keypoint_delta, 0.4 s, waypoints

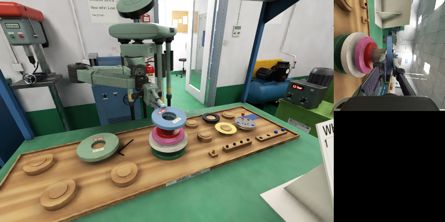R -23 256 530, 44 14 -89, 6 -99 -12, 13. Base. Camera 418, -1 45 89, 100 1 0

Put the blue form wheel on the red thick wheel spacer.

R498504503501486498499511501 B500500500
